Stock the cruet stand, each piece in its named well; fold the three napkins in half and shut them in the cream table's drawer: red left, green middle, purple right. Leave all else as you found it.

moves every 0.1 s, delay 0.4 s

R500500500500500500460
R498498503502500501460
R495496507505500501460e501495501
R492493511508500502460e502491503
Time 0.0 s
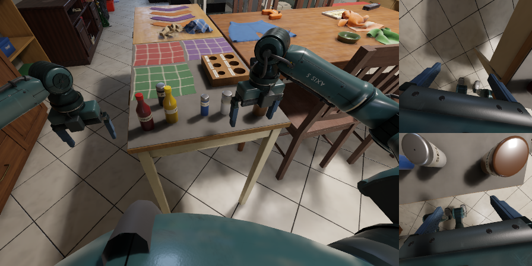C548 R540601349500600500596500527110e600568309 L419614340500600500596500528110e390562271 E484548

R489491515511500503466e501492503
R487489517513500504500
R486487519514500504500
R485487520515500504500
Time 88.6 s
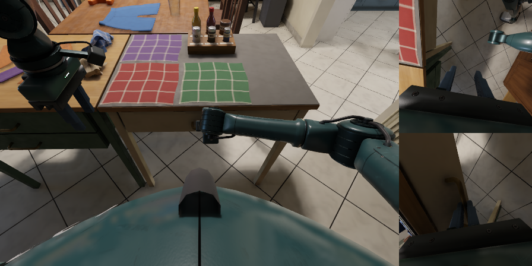C552 R509636358499582558502558418010e580579301 L436582320500600500500500400044e378547276 E500552

R500500483498501501500
R500500478
R500500475497501500500
R500500474496500500500
R500500474497500501500
R500500474497500501500
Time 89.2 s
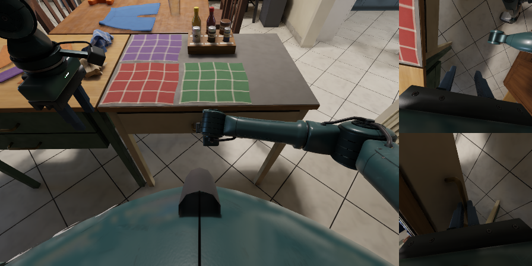C552 R509636355499582557502557418010e581579300 L436582320500600500500500400044e378547276 E500552

R500500475497501501500
R500500475497501501500
R500500474497500500500
R500500474496500500500
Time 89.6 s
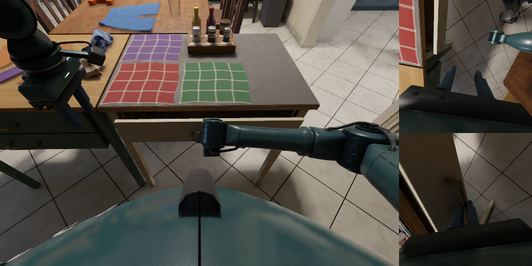C552 R510636344499584555502555416010e583581299 L436582320500600500500500400044e378547276 E500552

R500500475
R500500475497501501500
R500500474497501501500
R500500475497500501500
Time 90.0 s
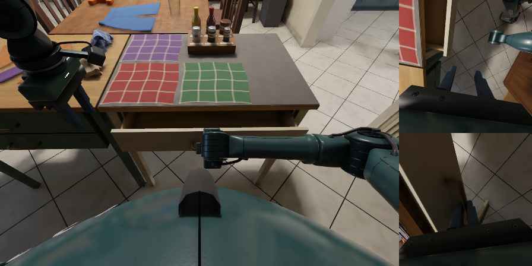C552 R510636334500586552502552414010e585582297 L436582320500600500500500400044e378547276 E500552

R500500475497500501500
R500500475497501500500
R500501477497501500500
R500501480497500501500
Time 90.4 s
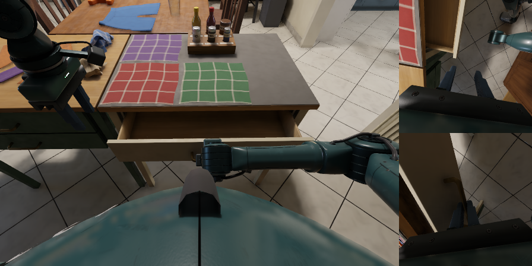C552 R510636323500588548502548412010e585584295 L436582320500600500500500400044e378547276 E500552

R500501484
R500501488498501501500
R500501493
hold
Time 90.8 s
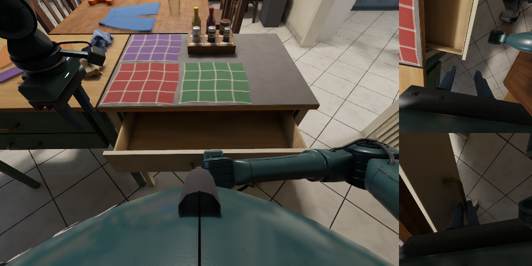C552 R510636313500589545502545411010e585586293 L436582320500600500500500400044e378547276 E500552

hold
hold
R500501496
R500501494498501500500
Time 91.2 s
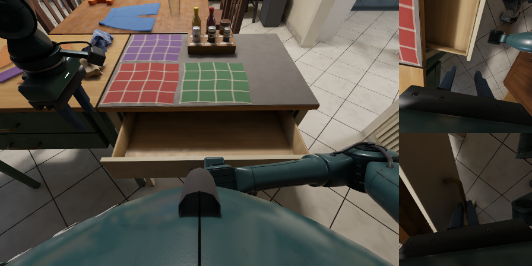C552 R510636308499590544502544410010e585588292 L436582320500600500500500400044e378547276 E500552

R500501492
R499501492498501501500
R499501493498500501500
R499501493497500501500
R499501493
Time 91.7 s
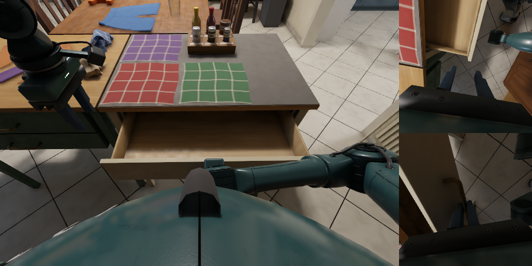C552 R510636307500590543502543410010e585588292 L436582320500600500500500400044e378547276 E500552

R499501493498501501500
R499501492
R499501492498501501500
R499501493
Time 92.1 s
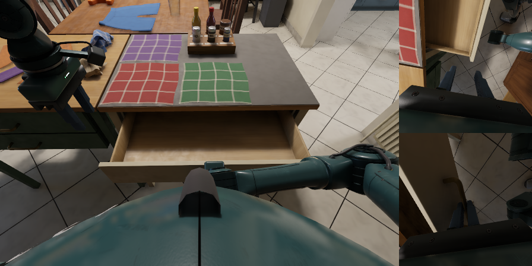C552 R510636304500591541502541409010e585588292 L436582320500600500500500400044e378547276 E500552

R499501493498501501500
R499501493497501501500
R499501492
R499501492498501501500
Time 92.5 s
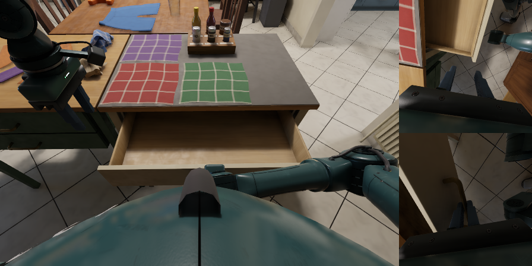C552 R510636301500592539502539408010e585589291 L436582320500600500500500400044e378547276 E500552

R499501492498501501500
R499501493498501501500
R499501493498501501500
R499501493498501501500
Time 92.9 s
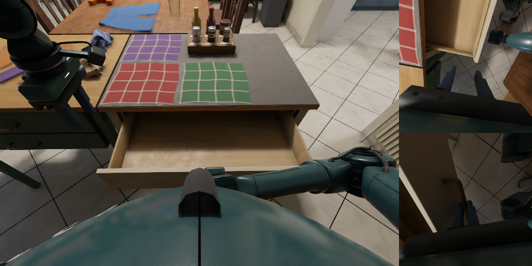C552 R511636299500593537502537407010e585590291 L436582320500600500500500400044e378547276 E500552

R499501493497501501500
R499501493
R499501493498501501500
R499501492
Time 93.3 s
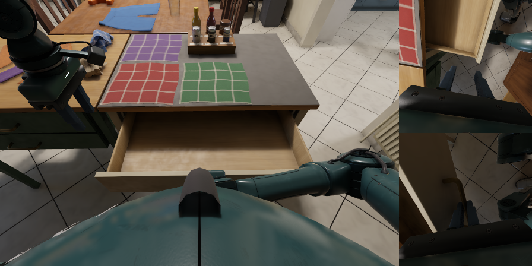C552 R511636296500593536502536407010e584590290 L436582320500600500500500400044e378547276 E500552

R499501492498501501500
R499501493
R499501493498501501500
R499501493497501501500
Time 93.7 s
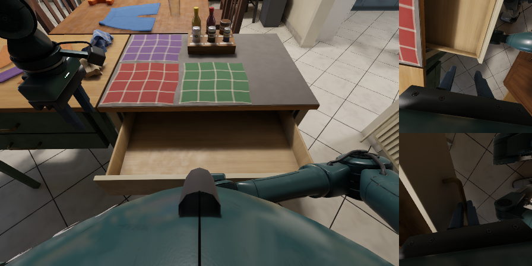C552 R511636294500594534502534406010e584591290 L436582320500600500500500400044e378547276 E500552

R499501493
R499501493498501501500
R499501493498501501500
R499501493
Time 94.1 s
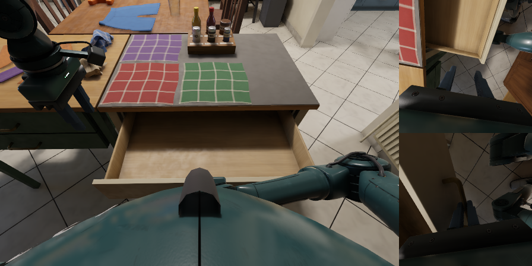C552 R511636291500595532502532405010e584592289 L436582320500600500500500400044e378547276 E500552

R499501492498501501500
R499501492497501501500
R498501493
R498501493498501501500
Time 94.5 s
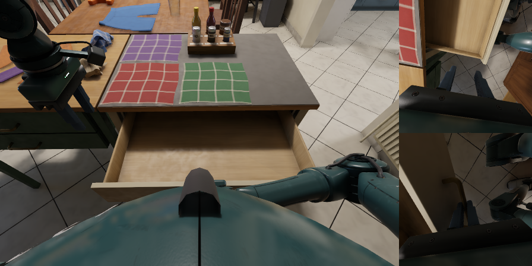C552 R511636288501595530502530405010e583593289 L436582320500600500500500400044e378547276 E500552

R498501492
R498501492498501502500
R498501493
R498500493498501501500
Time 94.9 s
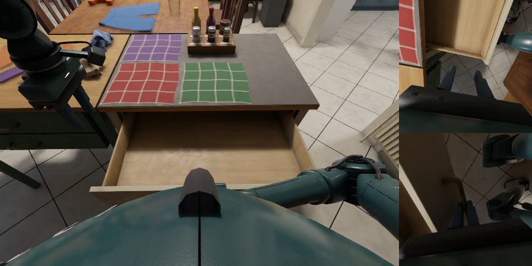C552 R511636286501596528502528404010e583593288 L436582320500600500500500400044e378547276 E500552

R498500493497501501500
R498500493
R498500493
hold
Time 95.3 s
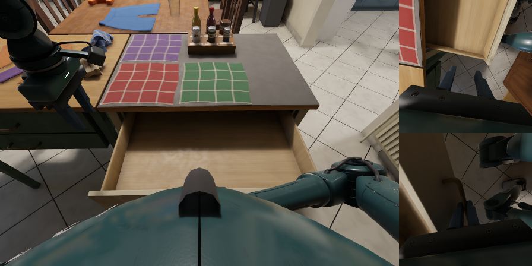C552 R511636283500596527502527404010e582594288 L436582320500600500500500400044e378547276 E500552

hold
hold
R500500500500500500500
hold
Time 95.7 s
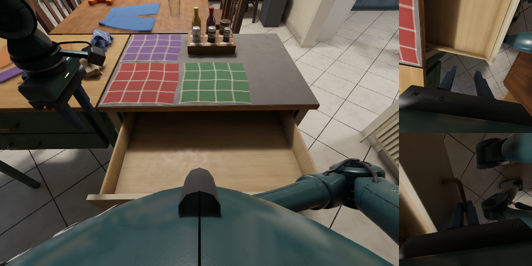C552 R511636281501597525502525403010e582595287 L436582320500600500500500400044e378547276 E500552

hold
hold
R500500500500500500500
hold
hold
hold
R500500500500500500514
R500500500500500500508
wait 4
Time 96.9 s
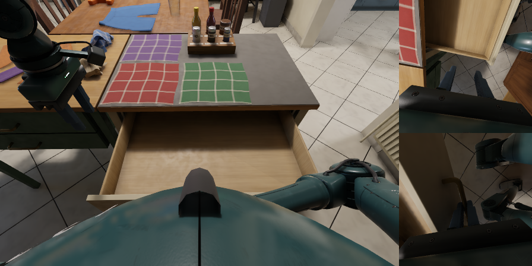C552 R511636281501597525503525403011e582595287 L436582320500600500500500400044e378547276 E500552

R499490498499501501500e498494507 L504501505
R499479496e494487515 L507503510
R500469498497501501500e493479523 L511504515
R502463501495501501500e495470527 L513505518
R504460507493500501500e501459529 L515505520
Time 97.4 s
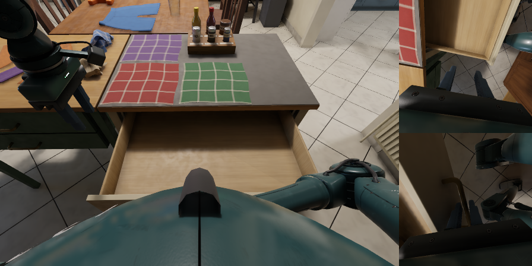C552 R511636280501597525502525403018e582595287 L436582320500600500500500400044e378547276 E500552

R506460515492500500500e510448528 L516506522
R509469528492500500500e520443521 L516506523
R510479539494501500500e527451510 L516507523
R510485544495501500500e525468500 L516506523
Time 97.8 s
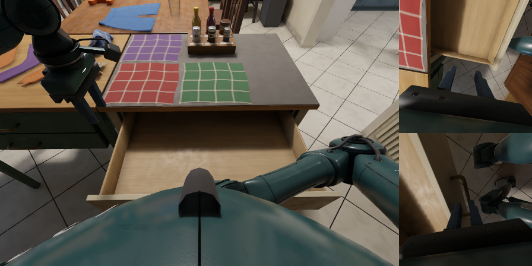C552 R511621280499598519500519402018e580586296 L441584327500600500500500400044e382548282 E500552

R510487545496500500500 L517506522
R510487546496500500500 L517507522
R511487546496500500500 L516506522
R511488545497500500500 L515505523
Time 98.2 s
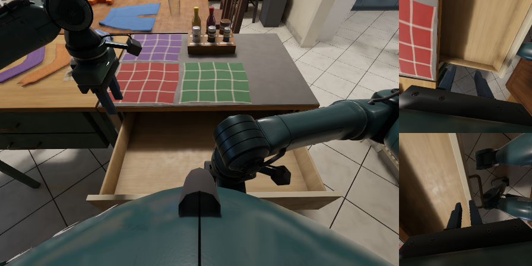C552 R515609293499600510500510400018e587564305 L448587337500600500500500400044e390550291 E500552

R510488544497500500500 L516505522
R509490546497500500500 L516505523
R507493547 L516505523500499500500
R505495548 L516506522
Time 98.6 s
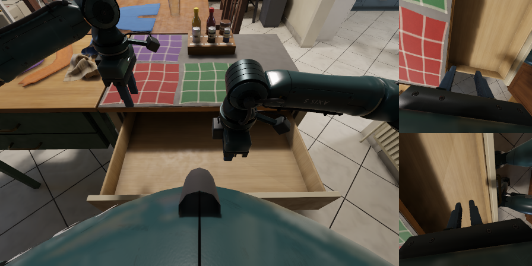C552 R520604313499600503500503400018e594557304 L455590347500600500500500400044e399551298 E500552

R503497548 L516506523
R502499548 L516506523
R502499550 L517506523
R502499549 L516506523
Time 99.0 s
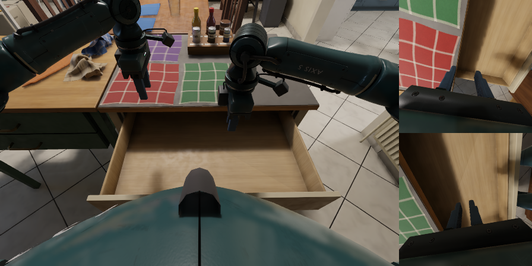C552 R523600334499600499500499400018e593553305 L463592357500600499501499400044e409551304 E500552

R502500548 L516505523
R501499543 L514504520
R501499537 L512504517
R501499529 L510503514
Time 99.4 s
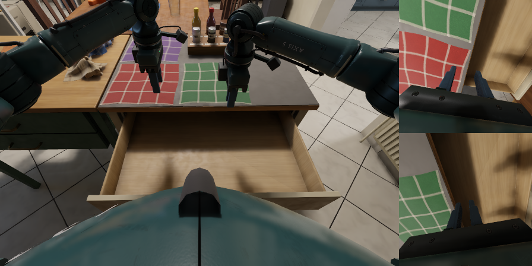C552 R524599355499600499500499400018e585551309 L470595367500600499501499400044e421550309 E500552

R500499522 L507502510
R500500512 L504501505
hold
hold
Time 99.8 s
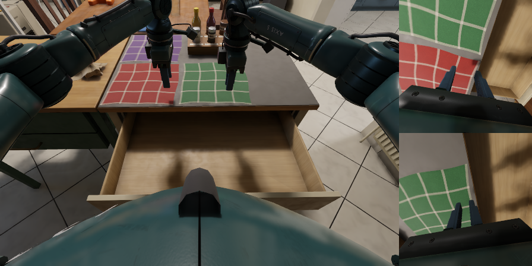C552 R525599373499600499500499400018e572548313 L475597375500600499501499400044e434549312 E500552

R500500500500500500500
hold
hold
hold
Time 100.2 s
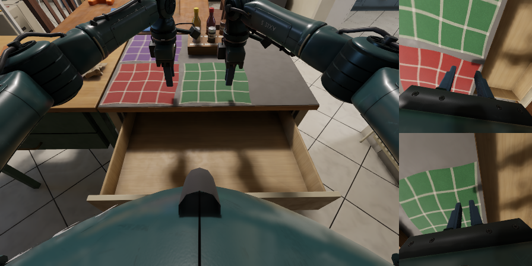C552 R525598377499600499500499400018e565546314 L477598377500600500501500400044e439548313 E500552

hold
B501499500
B503497500
B504496500
B504496501
B505495501
B506494501
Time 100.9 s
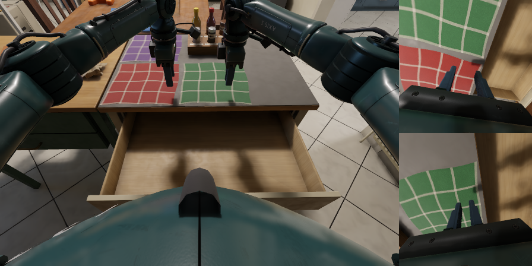C552 R525598377499600499500499400018e565546314 L477597377500600500501500400044e439548313 E500552

B507494500
B507494500
B507493501
B507493501
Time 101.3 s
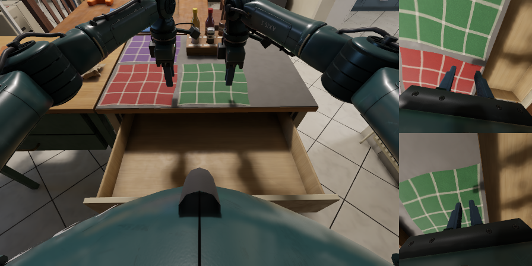C552 R525598377499600499500499400018e565546314 L477597377500600500501500400044e439548313 E500552

L500500500 B507493501
B507493501
B507493501
B507493500
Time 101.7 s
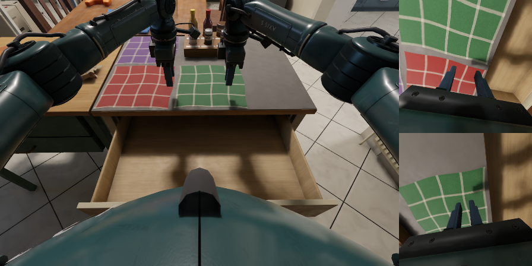C552 R525599377499600499500499400018e565546314 L477598377500600500501500400044e439548313 E500552

B506494500
B505495500
B505495501
B504496501
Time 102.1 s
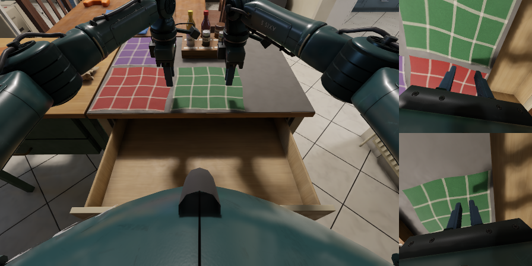C552 R525599377499600499500499400018e565546314 L477598377500600500501500400044e439548313 E500552

B503497500
hold
hold
B501499500
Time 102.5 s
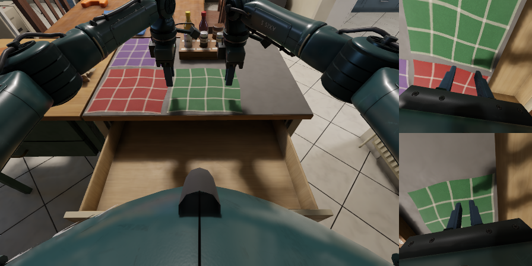C552 R525598377499600499500499400018e565546314 L477598377500600500501500400044e439548313 E500552

hold
B501499500
B502498501
B503497501
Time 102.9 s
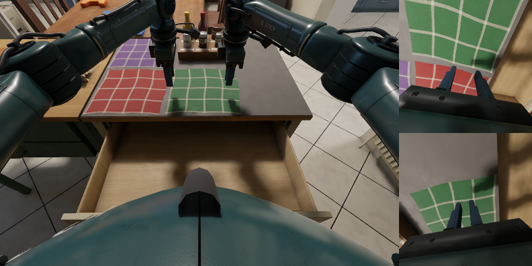C552 R525598377499600499500499400018e565546314 L477598377500600500501500400044e439548313 E500552

B503497500
B503497500
B503497500
B504497500
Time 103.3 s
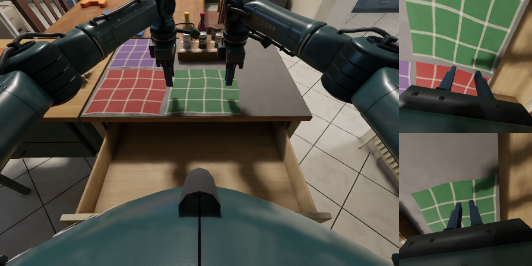C552 R525598377499600499500499400018e565546313 L477597377500600500501500400044e439548313 E500552

B504496500
B503496501
B503497501
B503498500
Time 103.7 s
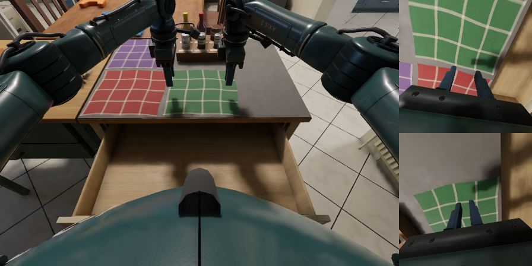C552 R525599377499600499500499400018e565546313 L477598377500600500501500400044e438548313 E500552

B502498500
B502498500
R500500500
hold
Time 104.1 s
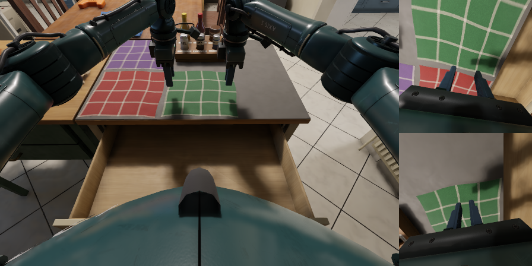C552 R525598377499600499500499400018e565546313 L477597377500600500501500400044e439548313 E500552

hold
hold
B498500500
B494500500
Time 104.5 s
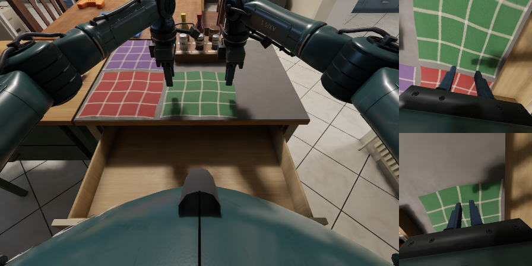C552 R525599377499600499500499400018e565546314 L477598377500600500501500400044e439548313 E500552

B492500500
hold
hold
hold
hold
